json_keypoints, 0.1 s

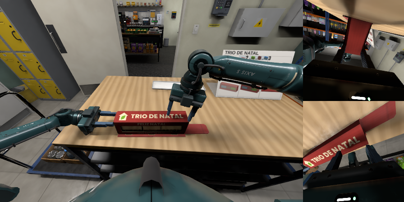R 383 -112 131, -9 12 -99, -29 -95 -9, 74. L 403 176 80, 0 -100 -6, 100 0 0, 46. Base. Head 0 41. Camera 113 0 444, 75 0 -66, 0 -100 0
{"right": {"points": [394.3, -126.3, 249.5, 396.9, -67.1, 134.9, 369.9, -157.0, 126.7]}, "left": {"points": [402.6, 295.7, 87.1, 436.4, 176.0, 80.3, 370.0, 175.7, 80.2]}, "base": [0.0, 0.0, 0.000], "head": [-0.001, 0.721]}

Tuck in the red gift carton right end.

{"right": {"points": [399.8, -150.9, 249.0, 405.6, -85.6, 137.6, 365.0, -172.2, 126.3]}, "left": {"points": [402.8, 295.8, 86.9, 436.6, 176.1, 80.0, 370.2, 175.8, 80.0]}, "base": [0.0, -0.1, 0.000]}
